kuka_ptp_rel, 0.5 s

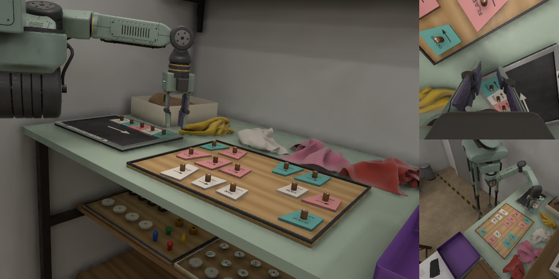R joints -90 109 87 106 72 88 -105, 614 277 79, 0 1 -100, -100 1 0, 32. Torso joints 542. Base. Camera 248 -710 319, 43 86 -26, 90 -42 9

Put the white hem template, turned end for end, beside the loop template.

PTP_REL {A1 15.20, A2 1.37, A3 0.00, A4 2.61, A5 -1.19, A6 -1.23, A7 -17.60}
